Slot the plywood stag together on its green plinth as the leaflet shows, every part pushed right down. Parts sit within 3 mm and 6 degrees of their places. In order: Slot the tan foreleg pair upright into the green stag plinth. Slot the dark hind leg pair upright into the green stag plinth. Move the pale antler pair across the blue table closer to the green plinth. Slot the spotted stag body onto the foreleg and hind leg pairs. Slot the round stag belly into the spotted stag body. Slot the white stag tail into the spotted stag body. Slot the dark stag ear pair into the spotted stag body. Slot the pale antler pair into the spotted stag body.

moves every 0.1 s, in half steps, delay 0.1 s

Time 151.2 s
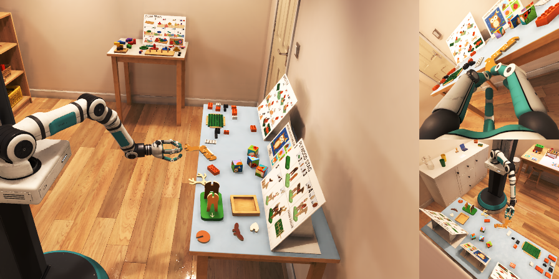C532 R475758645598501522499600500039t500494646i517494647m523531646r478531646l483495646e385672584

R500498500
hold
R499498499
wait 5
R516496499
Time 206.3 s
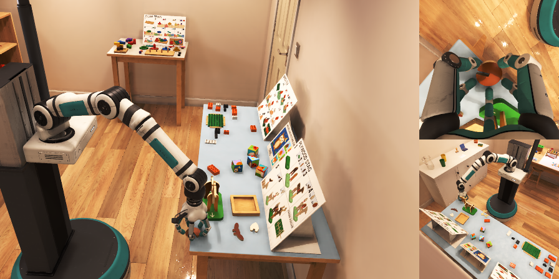C532 R499758497499600500512501599060t500459645i538488646m521528645r478531646l465489645e422639534

Rr497504501
hold
Rr499501500
hold
R497494500
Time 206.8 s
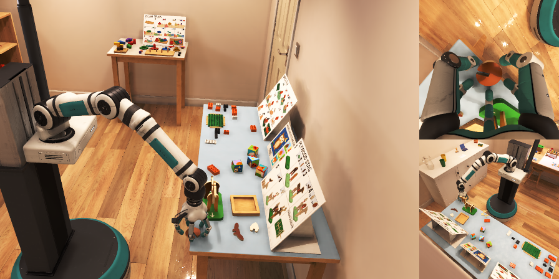C532 R499758497499600500512501599069t500457646i542486646m523532646r474536647l460487646e422639534

R499472501
R499450496497498497500
R496450473490492490500
R492462449481484483500
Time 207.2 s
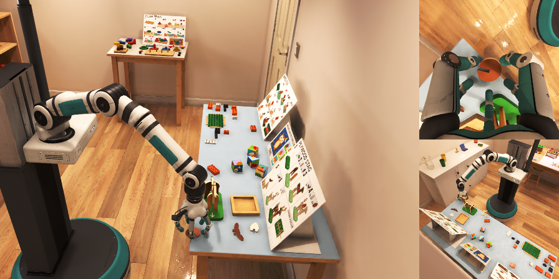C532 R499752496500600499512501599069t500457646i542486646m523532646r474536647l460487646e421636535

R493472435472476477500
R493476432468470475500
R490476438467468474500
R490474446467466474500
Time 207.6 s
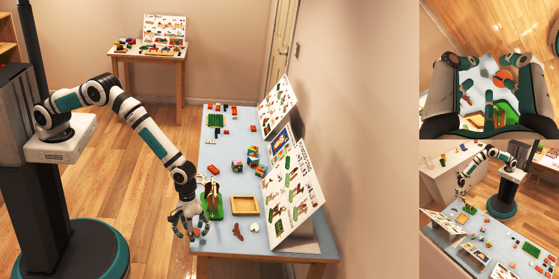C532 R499746483518597482496519598069t500457646i542486646m523532646r474536647l460487646e415626534

R488468456466466477500
R488464467466466477500
R488462479469466477500
R487464490475470480500
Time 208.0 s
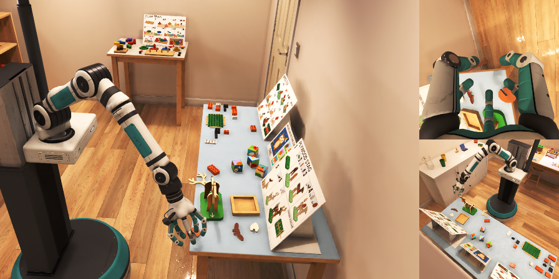C532 R497739472541585467478545587069t500457646i542486646m523532646r474536647l460487646e407617533

R487466496479476484500
R490472498482480487500
R493480501487486490500
R494486503493492493500
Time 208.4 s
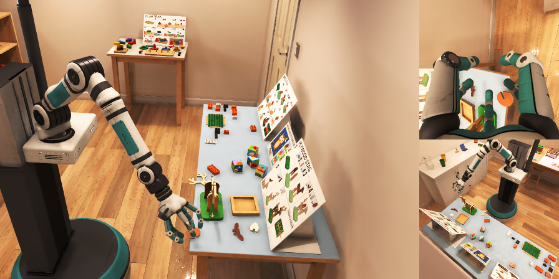C532 R496732470559572463469562572069t500457646i542486646m523532646r474536647l460487646e402612533

R496492504497496497500
R497498503
hold
hold
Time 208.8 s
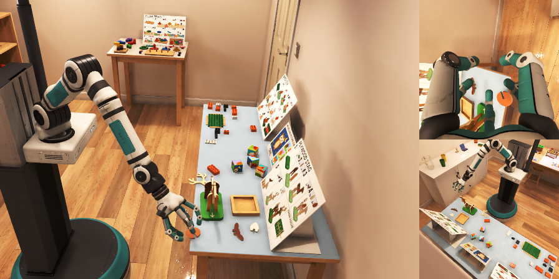C532 R495730471562569463467565569069t500457646i542486646m523532646r474536647l460487646e401611533

hold
hold
R497498500
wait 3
B497502500
R499498499 B488507500
B476515500
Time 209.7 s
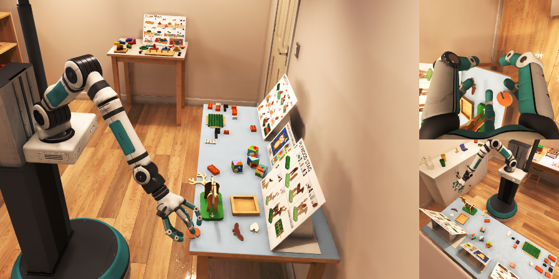C532 R495731471562570464467565569069t500457646i542486646m523532646r474536647l460487646e398611535

R493492504499500499500 B464522500
B456527500
B451530500
B451530500
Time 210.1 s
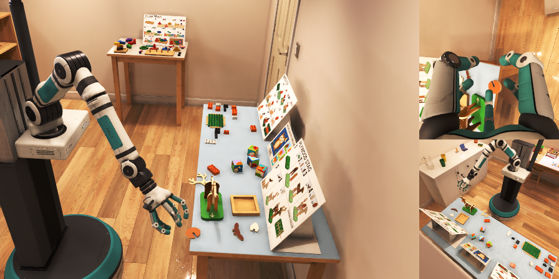C532 R480730480562569463468565569069t500457646i542486646m523532646r474536647l460487646e386610543

B454528500
B460525500
B468519500
B480512500
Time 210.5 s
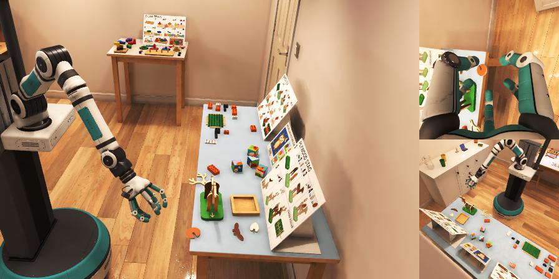C532 R461730493562569463468565568069t500457646i542486646m523532646r474536647l460487646e366611556

hold
hold
hold
hold
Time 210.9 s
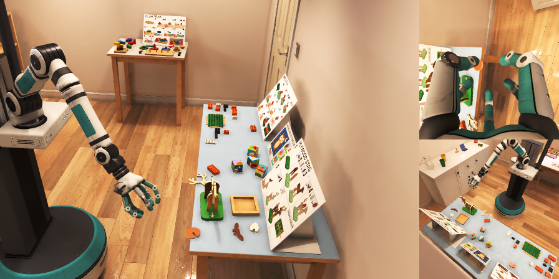C532 R456730496562569463468565568069t500457646i542486646m523532646r474536647l460487646e361611559

hold
hold
hold
R501500499499498499500
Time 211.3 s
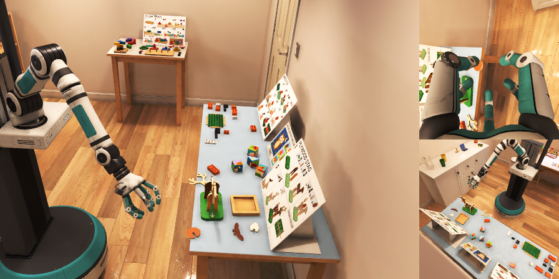C532 R456730496562569463468565568069t500457646i542486646m523532646r474536647l460487646e361611559

R513506490493494496500
R526514481487488490500
R539526474482480484500
R549532470475474480500
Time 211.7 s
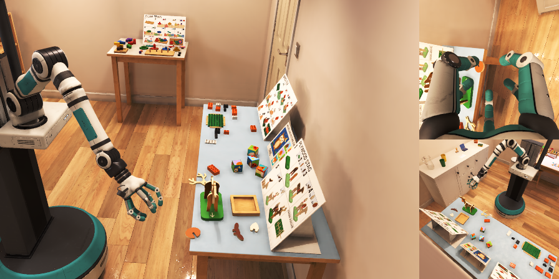C532 R461733493568563463467571562069t500457646i542486646m523532646r474536647l460487646e365617554

R549538473471470475500
R544540480471468473500
R537544489471468473500
R528546498471468470500
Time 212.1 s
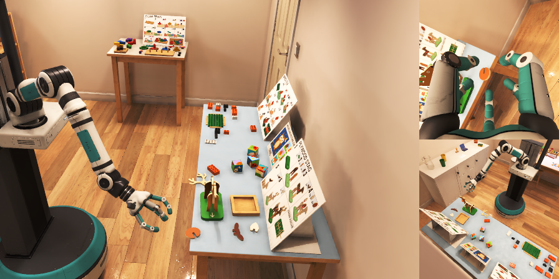C532 R471740488583546468468586541069t500457646i542486646m523532646r474536647l460487646e370630547

R520548509471468467500
R510548516472470468500
R502544523476474470500
R497540525481478471500
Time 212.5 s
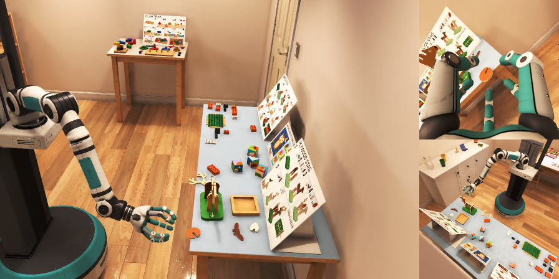C532 R476750490596520483482597515069t500457646i542486646m523532646r474536647l460487646e373652538

R497536523483482477500
R501530518489488483500
R505520514493492490500
R508512509497496494500
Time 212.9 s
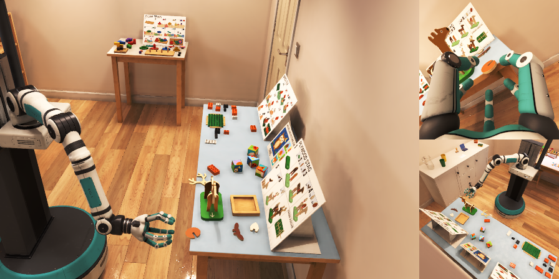C532 R477758495600501495499600501069t500457646i542486646m523532646r474536647l460487646e374672535

hold
hold
hold
hold
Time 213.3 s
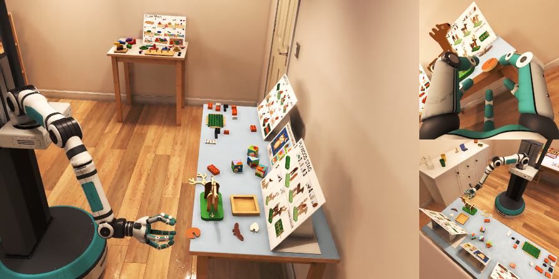C532 R478760495600500496500600501069t500457646i542486646m523532646r474536647l460487646e374674536

Rt500511500i506498500m496494501r506492500l492497500
Rt500509504m496495502r504495502
Rt500509503m496495501r504495502
Rt500513500m495494500r504494501l497499500
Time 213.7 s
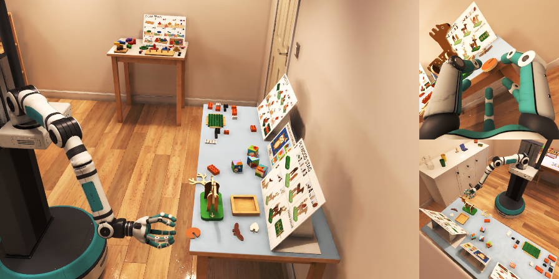C532 R478760495600500496500600501056t500465649i547485646m521529648r477531648l453485646e374674536

Rt500516497m495492499r505492499
Rm495492499r506492499
Rm496494499r506492498
Rr505494499
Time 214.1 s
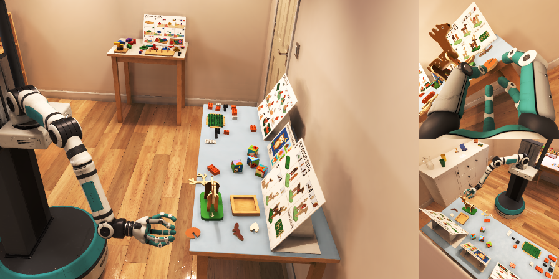C532 R478759495600500496500600501033t500481647i548484646m515520647r483523648l452484646e374674536

Rr503496499
hold
hold
R523504503
R547510502
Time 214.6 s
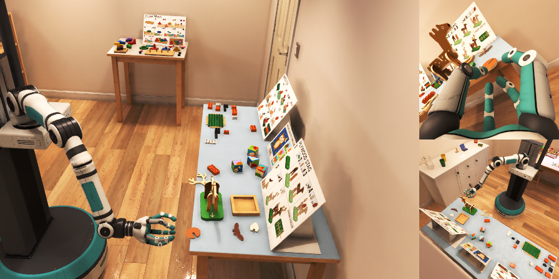C532 R478759495600500496500600501026t500482646i548484646m513518646r487519647l452484646e374674536

R552510502
R545502501
R532498502
R520500500499500501500
